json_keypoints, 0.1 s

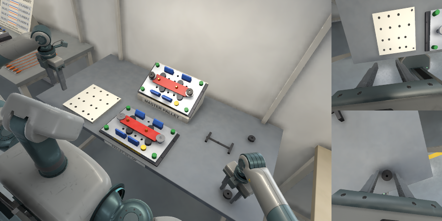R 444 -460 20, 0 0 -100, -50 -87 0, 56. L 399 492 185, 0 0 -100, 0 -100 0, 66. Base. Camera -45 -347 867, 64 31 -71, 52 -85 9
{"right": {"points": [444.0, -460.9, 140.4, 463.3, -427.3, 20.6, 425.2, -493.5, 20.3]}, "left": {"points": [398.6, 491.5, 305.4, 398.8, 448.8, 185.4, 398.4, 534.6, 185.5]}, "base": [0.0, 0.0, 0.000]}

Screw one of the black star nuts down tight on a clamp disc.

{"right": {"points": [443.8, -460.9, 140.6, 453.1, -444.5, 20.7, 435.0, -476.1, 20.5]}, "left": {"points": [398.7, 491.5, 305.5, 398.9, 448.7, 185.4, 398.4, 534.5, 185.5]}}
